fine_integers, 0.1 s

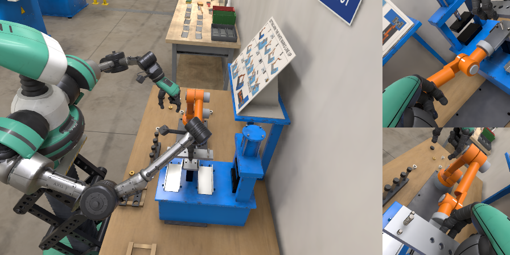R 531 -8 337, 0 0 -100, -2 100 0, 38, tips 15 20 124, 24 72 126, 6 73 125, -10 43 56, -22 42 51. L 419 236 346, 1 0 -100, -98 22 -1, 35, tips 15 -12 124, 15 -81 125, 6 -44 74, -10 -40 66, -21 -39 60. Base. Camera 543 -664 1005, -2 77 -64, 100 8 6
53150,-811,33702,-318,31409,11,3778,1466,1957,12448,2422,7212,12579,577,7257,12549,-1018,4285,5570,-2200,4186,5108,41902,23576,34594,-19578,24517,-53,3540,1478,-1215,12428,1526,-8144,12505,594,-4366,7427,-969,-3994,6579,-2100,-3923,5979,0,0,0

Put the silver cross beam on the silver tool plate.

53493,-253,32859,-287,31335,96,2256,1789,5406,11351,2201,5236,12060,565,5504,11944,-1029,4304,5525,-2144,4141,5116,41875,23480,34619,-19576,24518,-52,3520,1522,-1131,12447,1447,-8126,12521,593,-4366,7418,-976,-4073,6480,-2162,-3930,5939,-7,-1,0
